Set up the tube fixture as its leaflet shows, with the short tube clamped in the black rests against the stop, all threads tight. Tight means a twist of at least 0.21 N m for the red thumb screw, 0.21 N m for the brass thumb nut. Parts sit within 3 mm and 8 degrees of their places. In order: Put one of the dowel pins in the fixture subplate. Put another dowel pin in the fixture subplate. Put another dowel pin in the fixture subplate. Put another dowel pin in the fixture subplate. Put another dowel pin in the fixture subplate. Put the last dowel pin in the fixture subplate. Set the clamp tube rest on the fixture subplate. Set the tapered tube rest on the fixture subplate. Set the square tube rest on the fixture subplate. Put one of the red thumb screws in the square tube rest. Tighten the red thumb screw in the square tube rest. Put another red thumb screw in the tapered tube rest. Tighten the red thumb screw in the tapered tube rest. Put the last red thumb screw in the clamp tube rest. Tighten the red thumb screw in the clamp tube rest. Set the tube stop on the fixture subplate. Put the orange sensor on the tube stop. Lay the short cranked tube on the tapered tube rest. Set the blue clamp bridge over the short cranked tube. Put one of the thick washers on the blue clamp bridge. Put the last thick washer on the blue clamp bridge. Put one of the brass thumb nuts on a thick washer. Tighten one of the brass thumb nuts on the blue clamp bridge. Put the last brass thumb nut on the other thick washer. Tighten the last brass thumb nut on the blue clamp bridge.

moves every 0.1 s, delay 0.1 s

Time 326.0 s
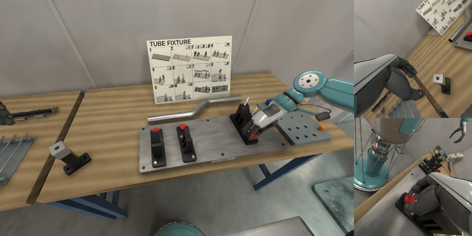C549 R573605325502600500401502484019t515530624i522565625m504563624e627546273 L398559298500600500498500400047t515484625i524423626m506422625e365538214

R500500500501547501500t503521493i498486496m501496499
R500500500501545501500t502515496i499490497m500497499
R500499500501531501500t501505499i500497499m500499500
R499500501500515501500t500499500i501500500m499500500
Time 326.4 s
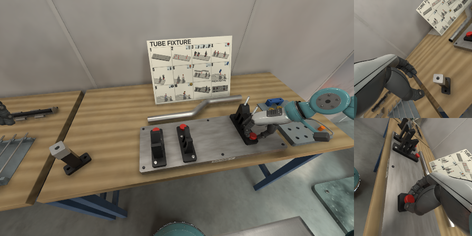C549 R573605325501600500412501548020t515529624i522566625m504564625e633539259 L398559298500600500499500400047t515484625i524423626m506422625e365538214

R499500501500506500500t500499500i500501500m500501500
Rt500499500i500502500m500502500
Rt500499500i500503500m500503500
Rt501496500i500504500m500504500
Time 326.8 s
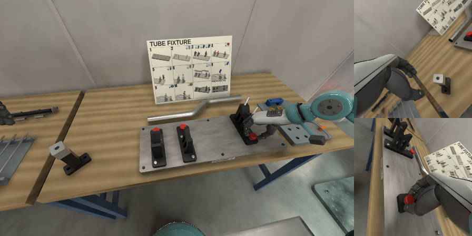C549 R573605325501600500417501555025t514526625i523567625m504565625e633538257 L398559298500600500499500400047t515484625i524423626m506422625e365538214

Rt501496499i499503500m500504500
R500500500500498500500t501497500m501503500
R501500500499484500500m501502500
R501500500499466500500
